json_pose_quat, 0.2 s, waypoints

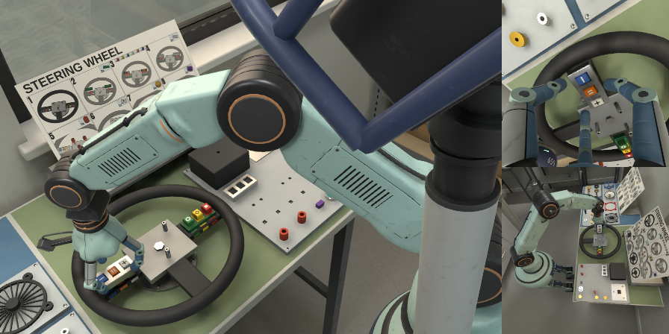R 491 304 81, 2 0 -100, 45 -89 1, 64, tips 0 -40 147, 35 20 147, -35 20 147. Base. Camera -85 494 823, 51 -53 -68, -75 -66 -5
{"arm": {"position": [0.491, 0.304, 0.081], "rotation": [0.002, 0.973, 0.230, 0.011], "gripper": 0.064, "thumb": [0.000, -0.040, 0.147], "index": [0.035, 0.020, 0.147], "middle": [-0.035, 0.020, 0.147]}, "base": [0.000, 0.000, 0.000]}

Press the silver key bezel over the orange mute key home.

{"arm": {"position": [0.492, 0.305, 0.083], "rotation": [0.000, 0.974, 0.227, -0.001], "thumb": [0.000, -0.041, 0.146], "index": [0.034, 0.020, 0.147], "middle": [-0.035, 0.019, 0.146]}}
